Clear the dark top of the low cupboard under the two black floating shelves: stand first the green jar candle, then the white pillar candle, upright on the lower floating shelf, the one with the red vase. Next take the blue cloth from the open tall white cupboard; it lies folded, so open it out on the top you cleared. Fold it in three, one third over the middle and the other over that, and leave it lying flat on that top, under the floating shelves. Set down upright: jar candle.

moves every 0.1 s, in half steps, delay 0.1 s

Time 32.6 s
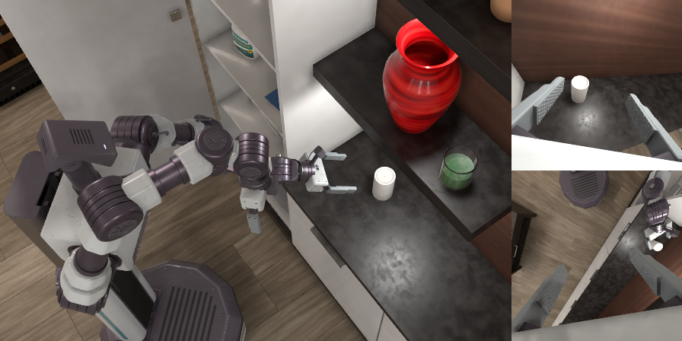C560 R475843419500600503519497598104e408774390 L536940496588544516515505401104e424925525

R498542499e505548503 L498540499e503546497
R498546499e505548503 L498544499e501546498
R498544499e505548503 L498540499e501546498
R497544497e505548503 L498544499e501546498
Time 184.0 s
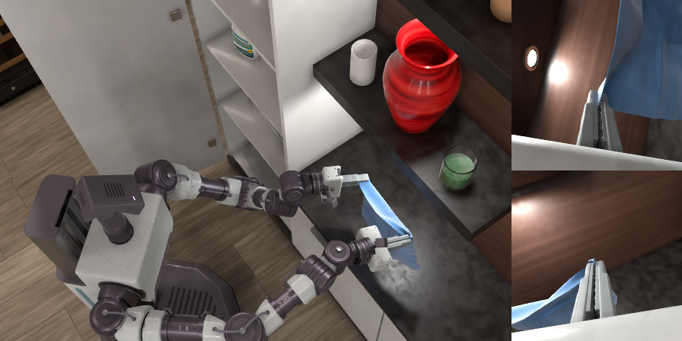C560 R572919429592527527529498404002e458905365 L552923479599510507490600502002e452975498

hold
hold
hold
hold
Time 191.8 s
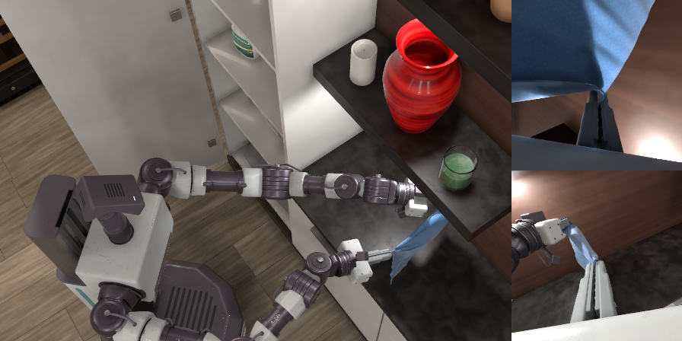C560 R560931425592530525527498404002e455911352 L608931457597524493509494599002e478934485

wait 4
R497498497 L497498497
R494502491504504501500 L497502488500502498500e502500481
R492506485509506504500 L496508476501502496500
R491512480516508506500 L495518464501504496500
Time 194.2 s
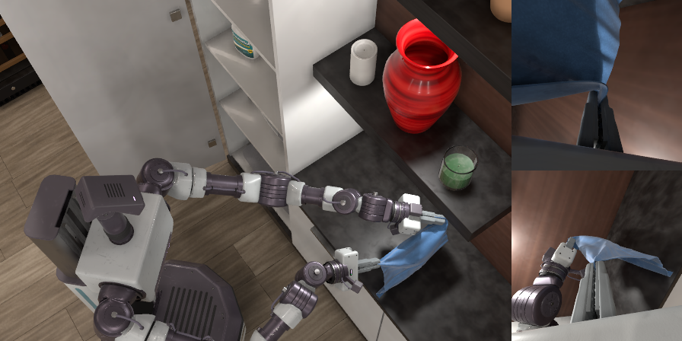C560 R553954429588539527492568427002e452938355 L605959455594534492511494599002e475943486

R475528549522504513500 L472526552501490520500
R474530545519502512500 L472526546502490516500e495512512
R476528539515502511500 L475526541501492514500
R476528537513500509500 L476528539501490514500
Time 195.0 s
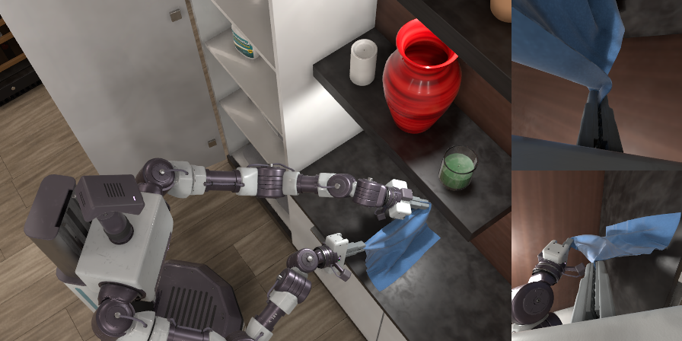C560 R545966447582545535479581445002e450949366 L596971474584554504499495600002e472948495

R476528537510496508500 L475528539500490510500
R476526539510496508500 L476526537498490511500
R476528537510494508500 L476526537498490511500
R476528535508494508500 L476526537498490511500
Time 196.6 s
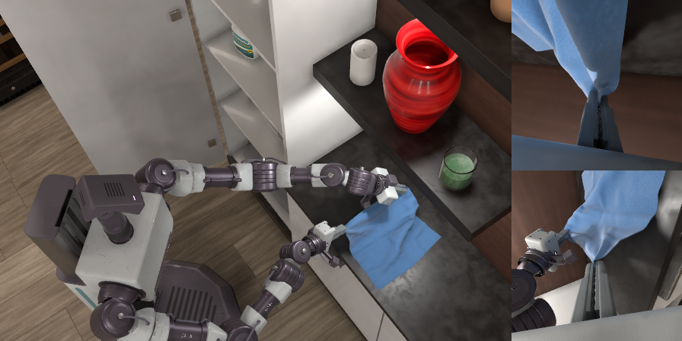C560 R532983470569550552471585457002e446959377 L583989497569570519478495597002e467955503

hold
R493504506502498500500 L491502506500498502500
R489510513504498501500 L487510513499496504500
R480518521505496503500 L481518523497492505500
R478520526503494505500 L478522530498490507500e494510501
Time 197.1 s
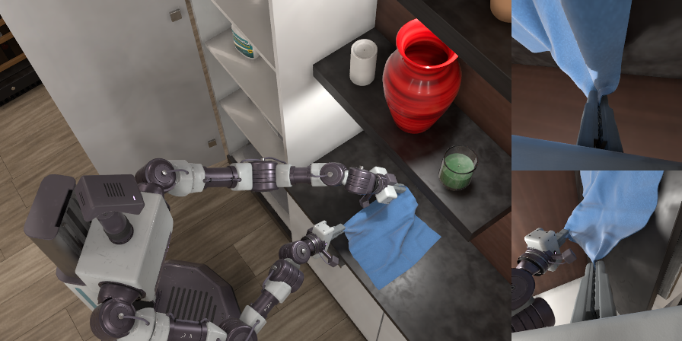C560 R531985472568549554471586458002e445959377 L582990499567571520477495597002e466955503

R475524531503492505500 L475524533498490507500
R475524531503492505500 L475524531498490507500
R474522529503492505500 L477524530499488506500
R474520529503494505500 L478520530499488506500
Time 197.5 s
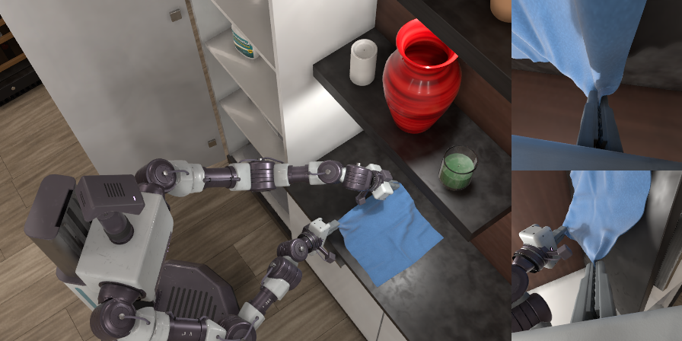C560 R526990478564550558470586458002e444962380 L578996505562575523470496595002e465958505

R476522527503494505500 L478520528499490506500
R476522528501494504500 L476520528497490505500
R476520527501494504500 L476518528497490505500
R476518527501494504500 L478516528497490505500
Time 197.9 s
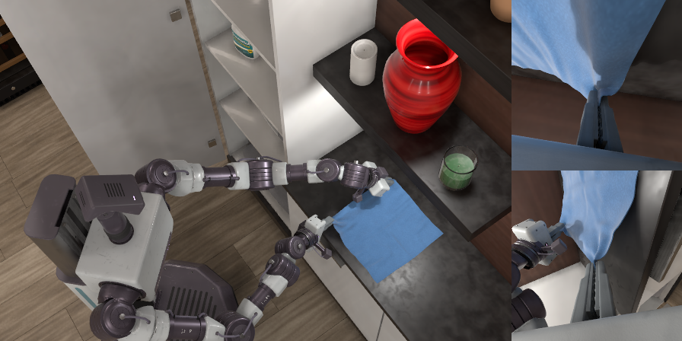C560 R521995485559552562469585458002e443964385 L574999512557578527463496593002e463960507

R477518524501494504500 L479516526497490505500
R478518526501494504500 L479518524499490504500
R478518526501496504500 L479516526499490504500
R479518524501496504500 L479514526499490504500
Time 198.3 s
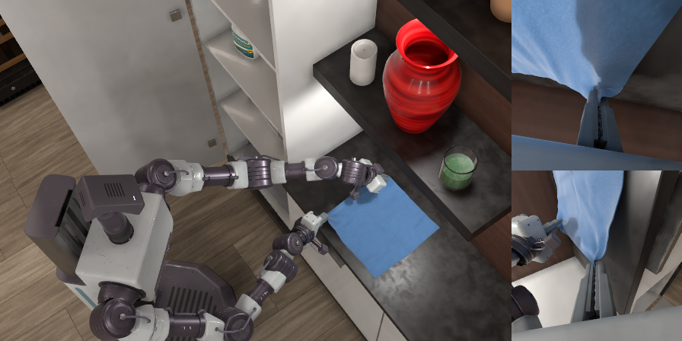C560 R517999490555553565468585457002e442965389 L570999518553580529457495590002e461961509

R479516524499496502500 L479512524497490505500
R480516521499496502500 L479512522497490505500
R480512521499496502500 L480510521499492502500
R483510516 L484508518499492502500
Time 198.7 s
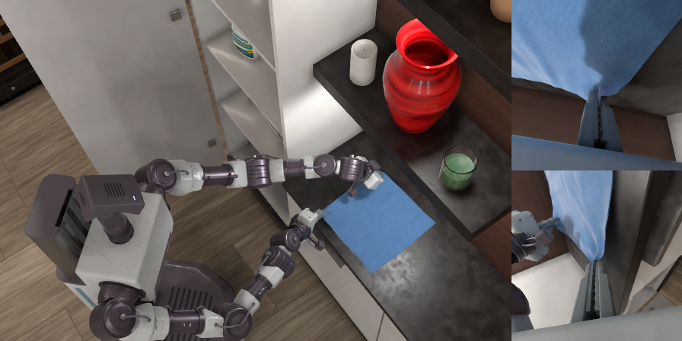C560 R514999495552555566468584456002e441965391 L567999522549582531452496588002e461961510

R486506512500498502500 L487504513
R491504506 L491502506500496502500
R495502503500498500500 L494500501
L496498499500498500500
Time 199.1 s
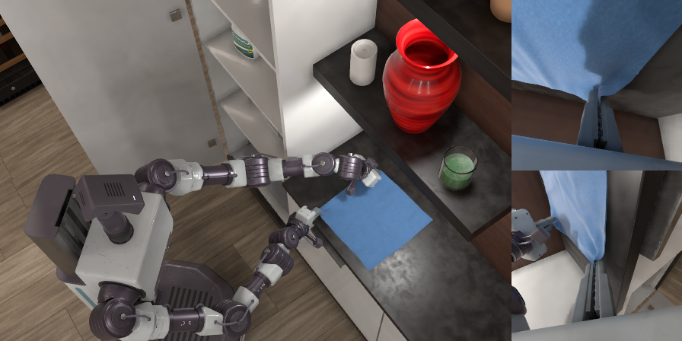C560 R512999497551555566468583455002e440965394 L565999525546583532449495586002e460962511

hold
L498496499
hold
R498496499500500500516 L498496500500500500514
L494496501500498500507
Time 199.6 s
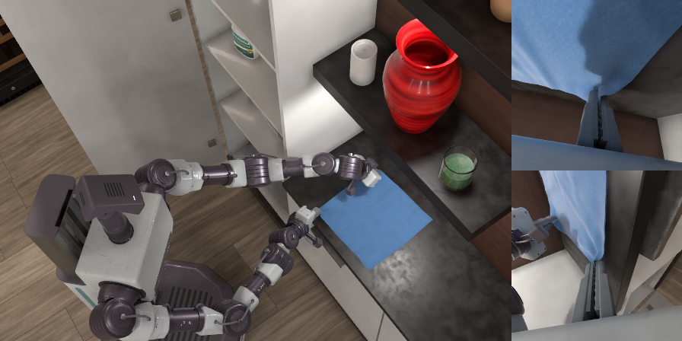C560 R512999497551555566468583455002e440965394 L565999525546583532449496586002e460962511

L495496503500496500511
L493496504
R498496499 L495496505500496500512
L495496503
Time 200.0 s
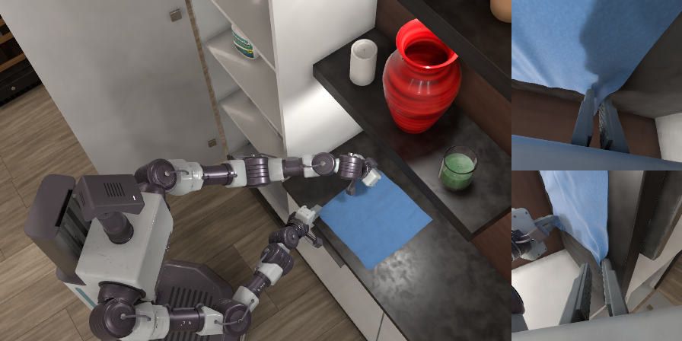C560 R512999497550555566468583455018e440965394 L565999526546583533447496585017e459962511

R497494497 L495496503498496500506
R497492495498500499500 L495494503498496500500
R492490492497498497500 L495494503500496502505
R488488486496496493500
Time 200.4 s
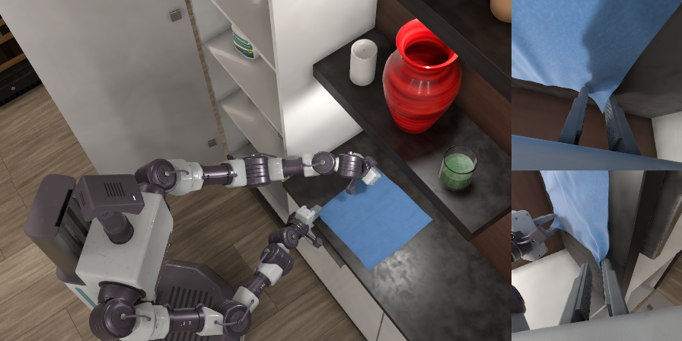C560 R511999497551556566469583454018e441965393 L564999527544583533445496583028e460961511

R487490481494494491500 L494496501500498500500
R485488481494492491500
R486486485493492489500 L496496499500498500500
R488486486491490488500 L498496499500498500500
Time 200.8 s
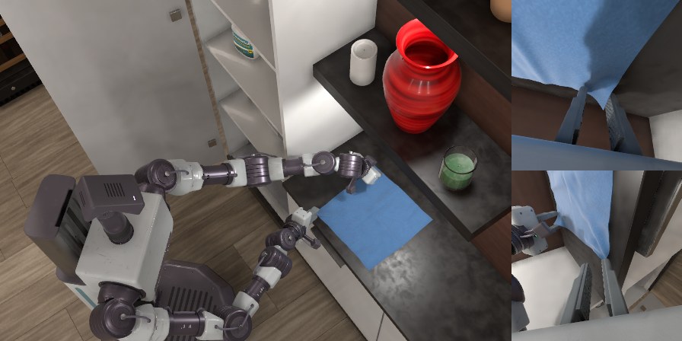C560 R509999494551555566475583449018e441965388 L564999527544583534444496583030e460961511

R491488488491490488500 L498494499498498500500
R496490491491490488500 L498494499498498500500
R497492497490490486512 L498494499
R500492498490490486500 L498494499500498500500
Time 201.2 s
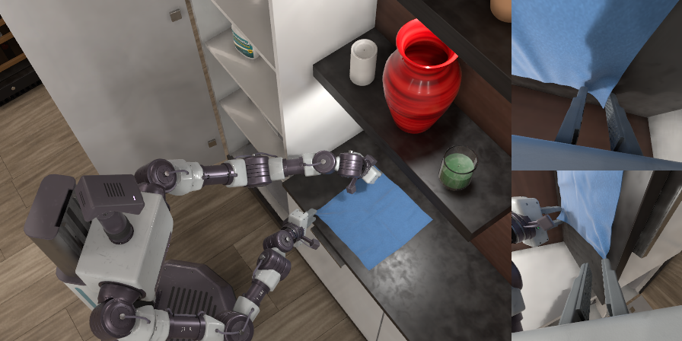C560 R508999492551555566486581443018e443964385 L564999527543584534443496582030e460961511

R499492496488488484500
R499492496486488483500 L496494499500498502500
R500492498485488481500
R500494498485486481500 L498492499
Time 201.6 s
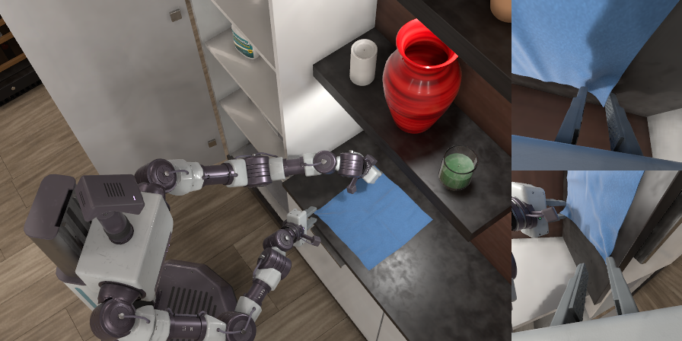C560 R508999491552555565498577436030e444961384 L564999527542584534442496581030e461960511

R500494498485486479500 L498492499500498500500
R501494498483486480500 L498492499
R500494498483486480500 L498494499
R500494498483486480500 L498492499
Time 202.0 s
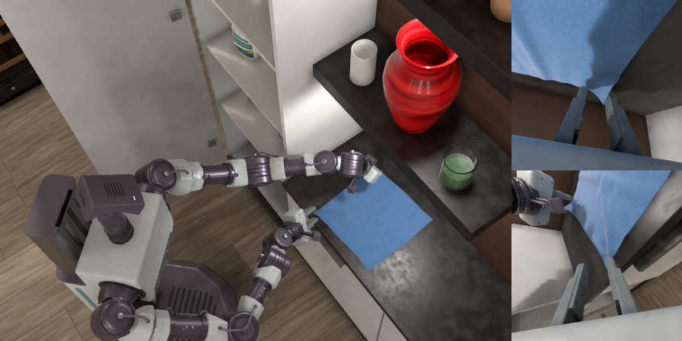C560 R508998491554556563516567427030e447957384 L564999527541584535441496581030e461960510

R498496499483486480500 L496492499500498500500
R500496498483486480500 L496492499
R500496498485484479500 L498492499
R500496500485486481500 L497492497498500500500
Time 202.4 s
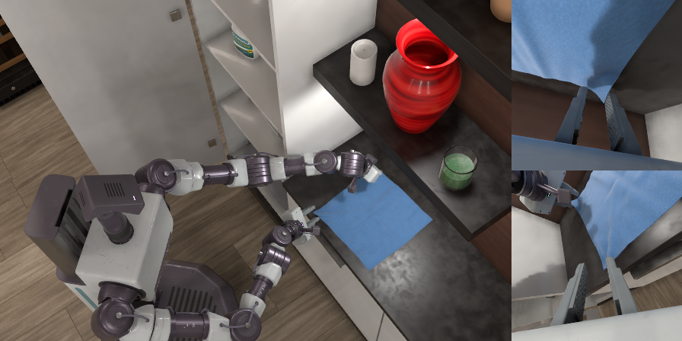C560 R509998491555556562533554422030e449953383 L564999527541584535440496580030e461959510

R500498500485486481500 L495492497
R498498500485486481500 L495492497
R500498500485486481500 L496492499500498500500
R500496502485486481500 L498492499
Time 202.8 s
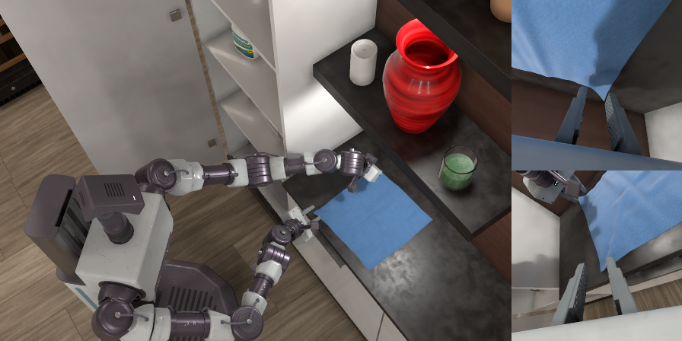C560 R509998491556555562547540421030e451949384 L563999527540585534440496580030e461959510

R500498502483486481500 L498490499
R500498502484486483500 L496492499
R500498502485486481500 L496490499
R502498501485486481500 L496492499
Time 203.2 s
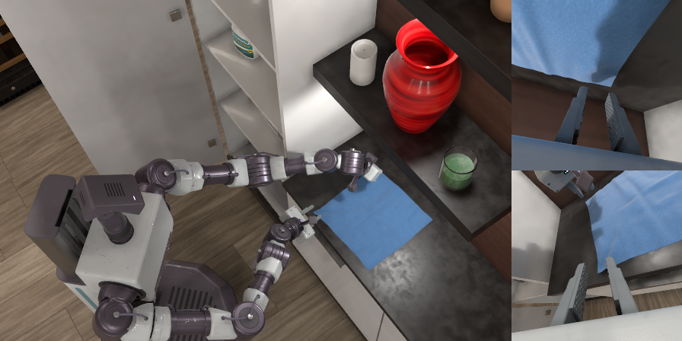C560 R510998492557555561559525423030e453945385 L563999527540585535439496580030e462959510

R500500502485486481500 L497490497
R503498503485486481500 L497490497500500502500
R501498504483486481500 L497490497
R501498504483484481500 L498490499498500500500
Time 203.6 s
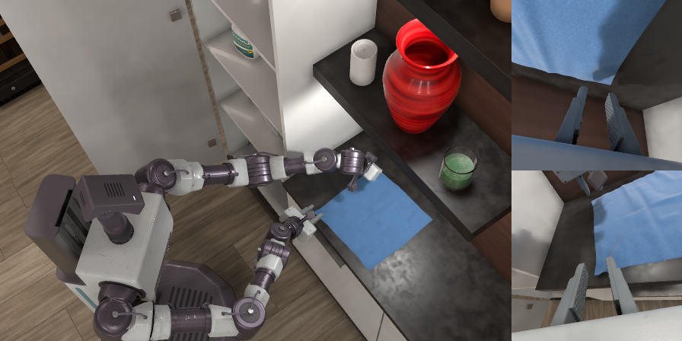C560 R511998492558554561567510427030e454943386 L563999527540585535439496579030e462959510

R500498502488488486500
R500498500494494493500 L498494499
hold
R498498499
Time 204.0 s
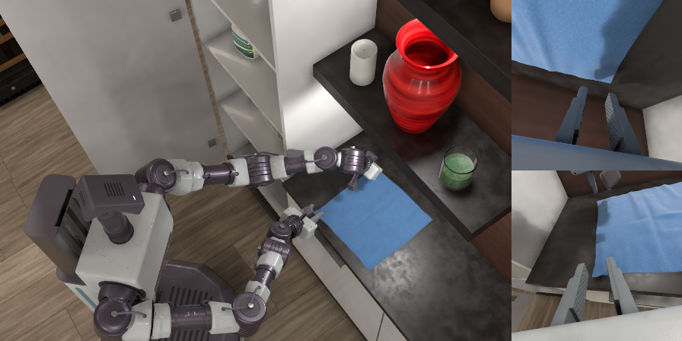C560 R511998493558554561573497432030e455940388 L563999527539586534440496580030e462959510

hold
R498500499 L496498499
R502504501 L496504501502498500500
R509510504500502500500 L494510501
R512514507 L495514503502498500500
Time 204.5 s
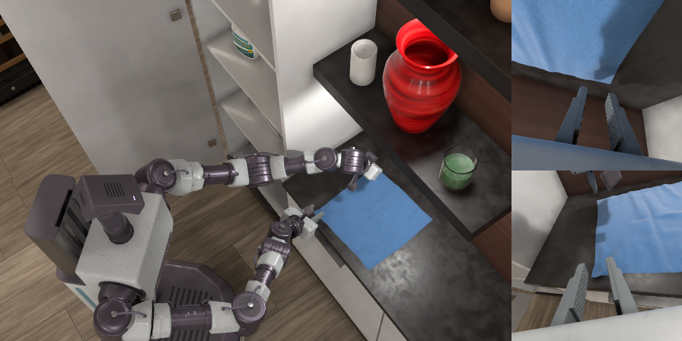C560 R512999493559554561573497432030e454941389 L563999527539585535439496579030e462959510

R512514507500504500500 L493514504500498500500
R512514505 L493514504500496498500
R512514505 L495512503
R512514507500502500500 L495512503502498500500
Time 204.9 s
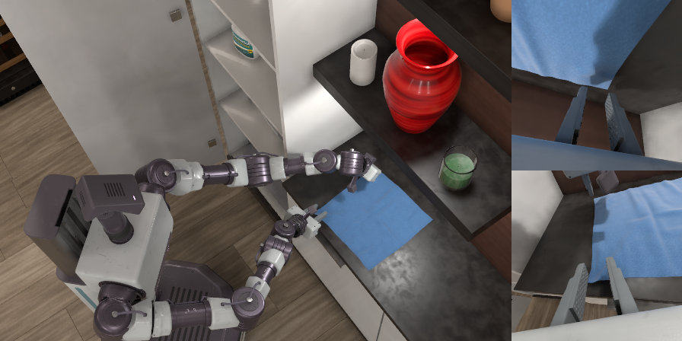C560 R515999495559554559572497430030e453942393 L562999528539585535437496578030e461960511

R512512507 L495512503502498500500
R510510506500502500500 L494510501
R507508502 L494506501501498498500
R502504500500502498500
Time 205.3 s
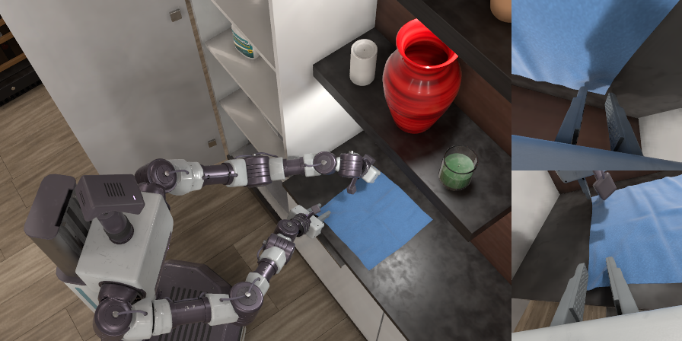C560 R518999496560554559571498430030e452944397 L562999529539584537436496577030e460961511

hold
hold
L498498499
hold
R500498498 L501498496
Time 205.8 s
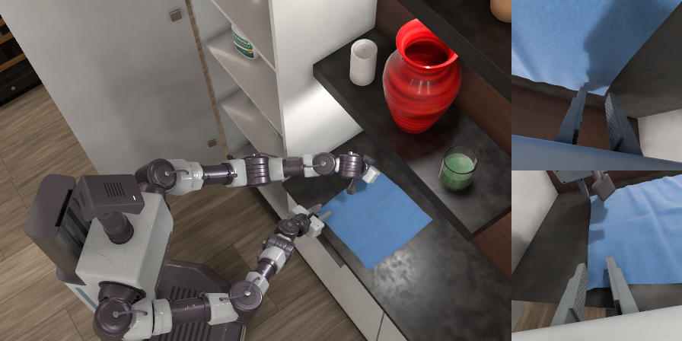C560 R518999496561554558571497429030e451944397 L562999529539584537436496577030e460961511

R503500495502500500500 L504500491498500500500
R503500495 L503500489
R501500496
L499496496
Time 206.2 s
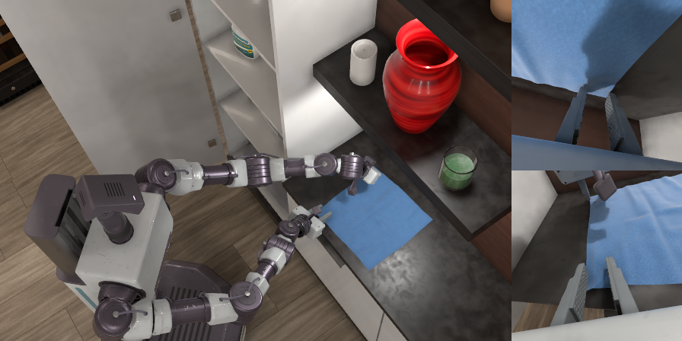C560 R518999496561554559571497429030e451944397 L563999528539585537436496577030e461960510

hold
hold
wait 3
R499496496
hold
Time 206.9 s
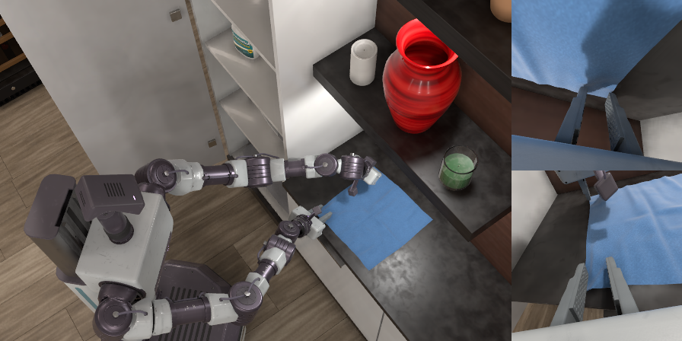C560 R519999496561554559571497429030e451944397 L563999527539585536436496577030e461960510

hold
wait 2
R498500499 L498500499
R498504499 L498502499
R498506499 L498504499
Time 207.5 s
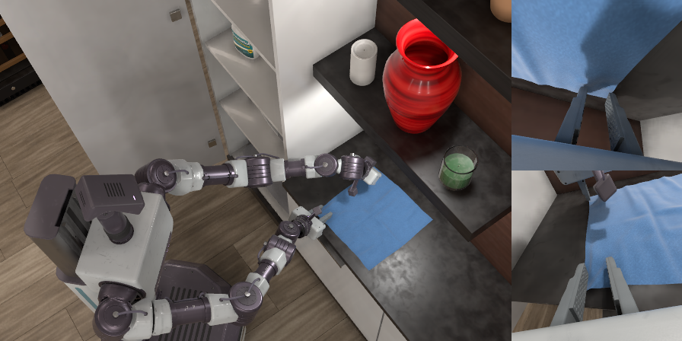C560 R519999496561554559571497429030e451944397 L563999527539585536436496577030e461960510

R498504499 L498504499
R498504499 L496506499
hold
R498506499
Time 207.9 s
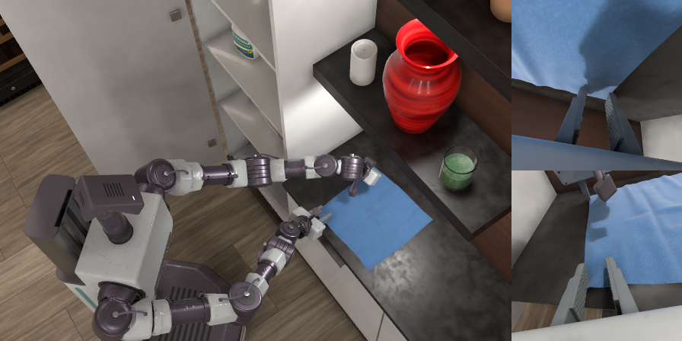C560 R519999496561553559570497429030e451945397 L563999527539584537436496577029e461960510

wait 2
R498506499499498502496 L498506499500500502496
R500506498 L499508496
R501506498498500500491 L501506496500500502493
R503506495 L501506496
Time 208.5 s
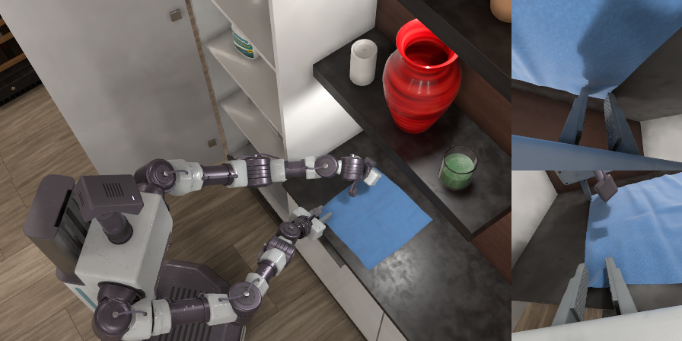C560 R519999496560553559571498430026e451945398 L563999527539584537436496577025e462960510

R503504495500500500497 L501506496498500500496
R504504493 L501506496
R504504493498500500496 L501506496500502500497
R504506493 L501506496
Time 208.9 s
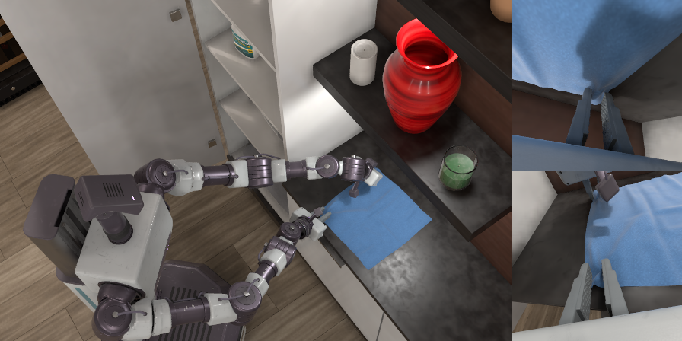C560 R519999495560553560571498430016e451945398 L564999527539585537436496577015e462959509

R505506495498500500496 L501504496500500500496
R505506495 L503506495
R505504495500502500495 L503504495500500500495
R506504492500502500495 L501506496500500502495
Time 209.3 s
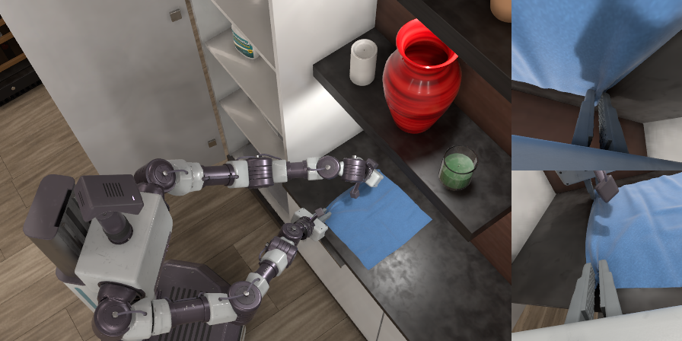C560 R520999495560553560571498430010e451945398 L565999526539584537436496577009e463958508

R504504493 L501506496
R503504495498500500500
hold
R499506496
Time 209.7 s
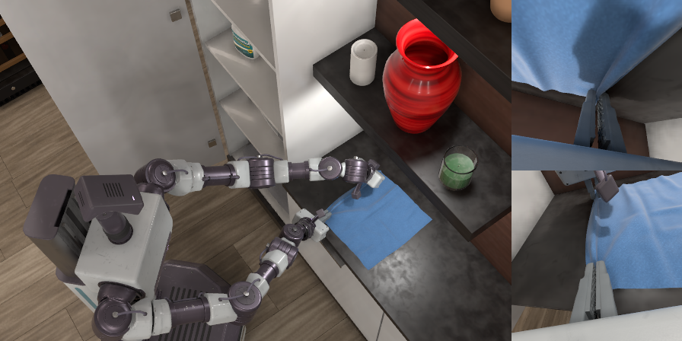C560 R521999494561553559571498429003e451945398 L565999526538585537436496577006e464957507

hold
hold
R501498496 L497496497500502500500
R501490496496500501500 L499486496500504498500
R502480493 L501476496
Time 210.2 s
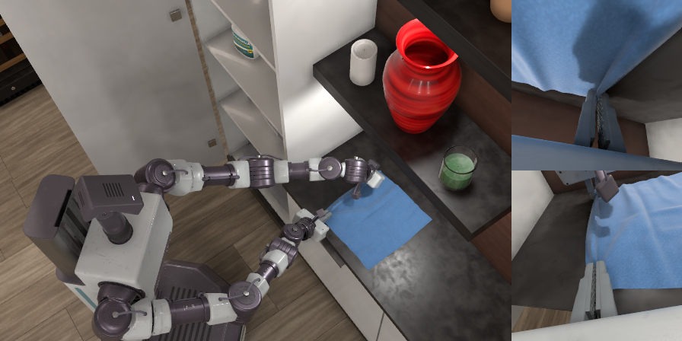C560 R522999494560554559571498429003e451945398 L565999525539585537437496577006e464958508

R502470493 L501470494500502498500
R504470491500502500500 L502468491501504498500
R505472488 L504472491503504497500
R507474486500502500500 L507474488503504497500
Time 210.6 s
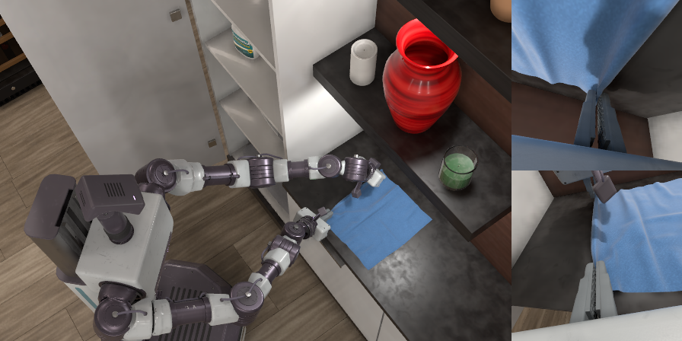C560 R523999493561555558570497429003e453941395 L566999524541584536438496579006e464957508

R511476485500502500500 L509474486503506497500
R509478486500502500500 L510474483503508495500
R510478483500502500500 L512478483503508495500
R512480481500504500500 L514480480503506495500
